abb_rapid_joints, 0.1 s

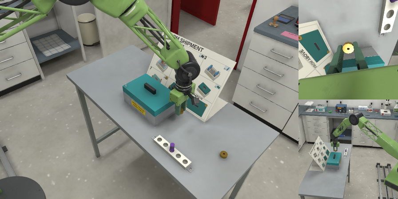R joints 0 61 79 0 39 -126, 1015 3 82, 0 0 -100, -81 -59 0, 28. Torso joints 816. Base. Camera 765 -669 818, 12 72 -68, 98 -17 -1
MoveAbsJ [-0.2,61.1,79.4,-0.1,39.4,-125.6], vmax, fine, tool0;
g_MoveTo 28.2;
Set_torso [815.6];
Set_base [0.0,0.0,0.0];

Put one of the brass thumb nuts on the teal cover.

MoveAbsJ [-1.2,58.8,79.5,-0.1,41.6,-133.7], vmax, fine, tool0;
g_MoveTo 0.0;
Set_base [0.0,0.1,0.0];
